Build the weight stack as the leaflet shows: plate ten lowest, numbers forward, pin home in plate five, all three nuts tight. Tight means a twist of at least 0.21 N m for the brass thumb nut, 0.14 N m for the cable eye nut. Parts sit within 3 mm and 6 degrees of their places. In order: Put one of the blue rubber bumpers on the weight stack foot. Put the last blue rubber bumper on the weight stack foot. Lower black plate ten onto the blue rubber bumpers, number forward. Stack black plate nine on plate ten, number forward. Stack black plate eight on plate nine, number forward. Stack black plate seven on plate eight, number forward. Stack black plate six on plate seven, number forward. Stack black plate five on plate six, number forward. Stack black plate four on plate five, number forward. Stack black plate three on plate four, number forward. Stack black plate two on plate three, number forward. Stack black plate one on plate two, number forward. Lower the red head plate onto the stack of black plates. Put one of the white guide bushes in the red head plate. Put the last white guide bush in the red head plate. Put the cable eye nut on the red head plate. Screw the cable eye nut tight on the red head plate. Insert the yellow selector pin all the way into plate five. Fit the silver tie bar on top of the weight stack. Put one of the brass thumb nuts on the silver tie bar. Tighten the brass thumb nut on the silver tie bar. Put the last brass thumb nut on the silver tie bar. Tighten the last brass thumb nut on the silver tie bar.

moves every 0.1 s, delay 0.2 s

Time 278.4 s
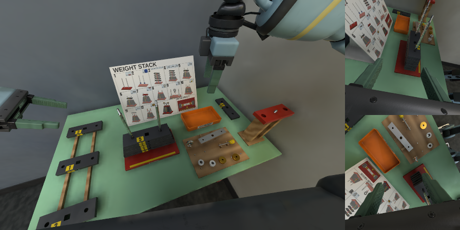C549 R526552329500600500493500400074e594517298 L414566310581553526531500405074e354542220 E493549

hold
hold
hold
hold
Re500497499
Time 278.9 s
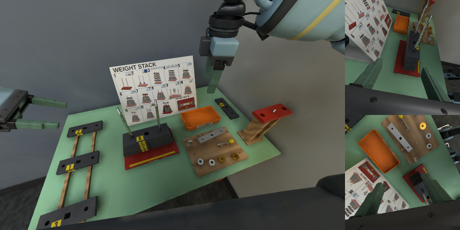C549 R526552329500600500493500400074e594518299 L414566310581553526531500405074e353543220 E493549

Re501487495
Re501480492
Re501477490
Re500478490
Re499479490
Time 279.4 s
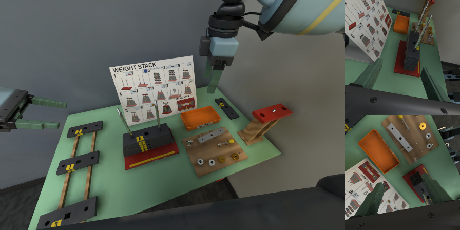C549 R526552329500600500493500400074e594513297 L414566310581553526531500405074e353543221 E493549

Re497479490
Re496479490
hold
hold
hold
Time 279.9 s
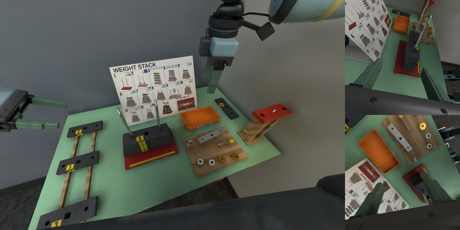C549 R526552329500600500493500400074e593501292 L414566310581553526531500405074e353543221 E493549

hold
hold
R507507507500503500500e505510503
R516516515500507500500e510517505
R525524522500511500500
R530529526500515500500
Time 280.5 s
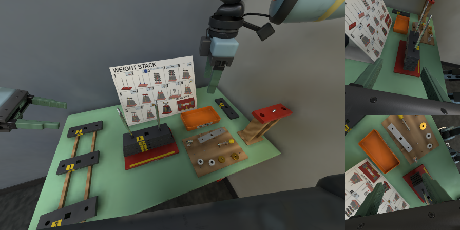C548 R527553331500600500491500400074e594502292 L414566310581553526531500405074e354543221 E493549

R531531527500518500500
R530529527500519500500
R528528526501519500500
R528528525500519500500e504510502
R527525524500519500500e503510502
